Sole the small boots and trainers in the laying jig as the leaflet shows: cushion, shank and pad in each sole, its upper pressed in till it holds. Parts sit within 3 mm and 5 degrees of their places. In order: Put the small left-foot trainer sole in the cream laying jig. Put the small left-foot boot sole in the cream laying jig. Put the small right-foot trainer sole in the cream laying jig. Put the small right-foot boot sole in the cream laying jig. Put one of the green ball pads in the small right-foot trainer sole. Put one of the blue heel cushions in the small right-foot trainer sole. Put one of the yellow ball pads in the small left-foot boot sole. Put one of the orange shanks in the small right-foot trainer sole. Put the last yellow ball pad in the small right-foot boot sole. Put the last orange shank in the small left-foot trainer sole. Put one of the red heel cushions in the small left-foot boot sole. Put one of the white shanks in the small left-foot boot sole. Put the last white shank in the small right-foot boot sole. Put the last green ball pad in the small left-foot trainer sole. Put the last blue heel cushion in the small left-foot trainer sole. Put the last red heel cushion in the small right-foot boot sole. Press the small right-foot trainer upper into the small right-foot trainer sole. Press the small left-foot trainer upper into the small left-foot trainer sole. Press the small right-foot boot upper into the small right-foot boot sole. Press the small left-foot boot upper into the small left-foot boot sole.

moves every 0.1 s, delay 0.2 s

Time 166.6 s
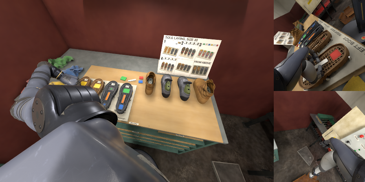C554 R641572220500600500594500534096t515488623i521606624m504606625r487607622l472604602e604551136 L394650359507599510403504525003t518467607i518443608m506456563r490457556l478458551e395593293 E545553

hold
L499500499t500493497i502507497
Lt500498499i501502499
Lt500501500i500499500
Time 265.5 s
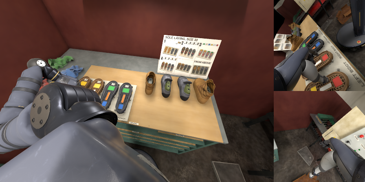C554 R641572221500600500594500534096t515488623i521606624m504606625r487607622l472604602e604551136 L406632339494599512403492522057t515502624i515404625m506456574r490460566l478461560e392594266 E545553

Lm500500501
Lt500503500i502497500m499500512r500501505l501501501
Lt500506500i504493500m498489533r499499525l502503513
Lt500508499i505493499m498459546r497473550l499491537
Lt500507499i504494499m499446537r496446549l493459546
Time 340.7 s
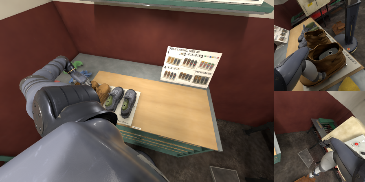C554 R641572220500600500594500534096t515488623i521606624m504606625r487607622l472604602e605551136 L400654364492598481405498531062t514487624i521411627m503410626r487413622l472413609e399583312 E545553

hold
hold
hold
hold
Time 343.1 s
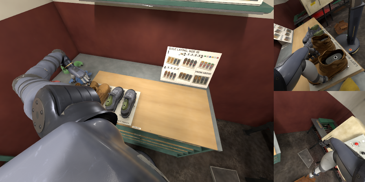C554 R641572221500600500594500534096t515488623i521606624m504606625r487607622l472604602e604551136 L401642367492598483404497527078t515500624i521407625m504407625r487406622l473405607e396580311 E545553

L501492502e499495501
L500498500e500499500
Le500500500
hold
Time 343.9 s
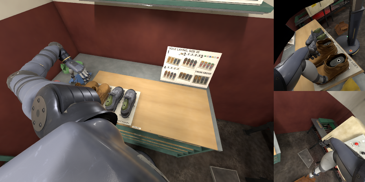C554 R641572220500600500594500534096t515488623i521606624m504606625r487607622l472604602e604551136 L402633368492598482404497527080t515501624i521406626m504406625r487405622l473406607e395576311 E545553

L504468490t500503500i500496500m500497500r500496500
L505465490t500507499i500495499m500493500r500493500l499493497e493494489
L506467491t500504500i500497500m500496501r500496500l499494497
L505474493t500505499i500495499m500494500r500494500l499494497
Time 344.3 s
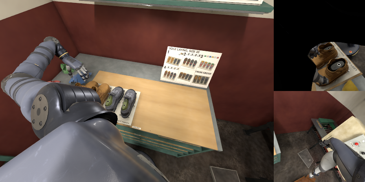C554 R641572221500600500594500534096t515488623i521606624m504606625r487607622l472604602e604551136 L403623365492598483404497527090t515506624i521400626m504401625r487400622l473404606e393576307 E545553

L503483495r500497500l499495497e497495496
L501492497
Lt500501500
hold
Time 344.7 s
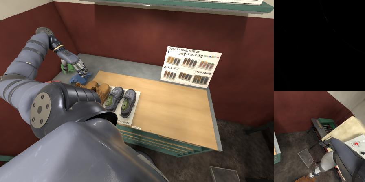C554 R641572221500600500594500534096t515488623i521606624m504606625r487607622l472604602e604551136 L405611362492598483404497527096t515511623i521395624m504394625r487393622l472398603e390573304 E545553

hold
L501500500
hold
hold
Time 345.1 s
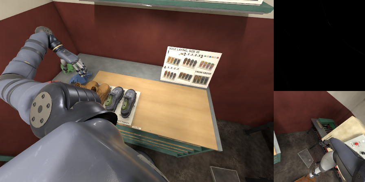C554 R641572221500600500594500534096t515488623i521606624m504606625r487607622l472604602e604551136 L405611362492598482404497527096t515512623i521395624m504394625r487393622l472398604e391574304 E545553

Le497491497
Le496487498
Le497488499
hold
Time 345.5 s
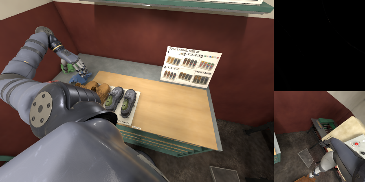C554 R641572220500600500594500534096t515488623i521606624m504606625r487607622l472604602e604551136 L405611362492598482404497527096t515512623i521395624m504394625r487393622l472398604e390570303 E545553

hold
hold
hold
hold
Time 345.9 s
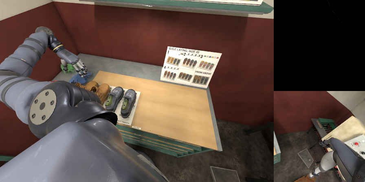C554 R641572221500600500594500534096t515488623i521606624m504606625r487607622l472604602e604551136 L405612362492598482404497527096t515512623i521395624m504394625r487393622l472398604e389569303 E545553

hold
hold
hold
hold
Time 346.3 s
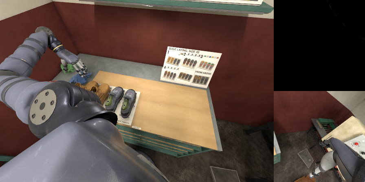C554 R641572221500600500594500534096t515488623i521606624m504606625r487607622l472604602e604551136 L405612362492598482404497527096t515512623i521395624m504394625r487393622l472398604e389569303 E545553

hold
hold
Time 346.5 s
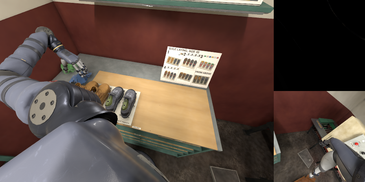C554 R641572221500600500594500534096t515488623i521606624m504606625r487607622l472604602e604551136 L405612362492598482404497527096t515512623i521395624m504394625r487393622l472398604e389569303 E545553

hold
hold
hold
hold
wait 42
done
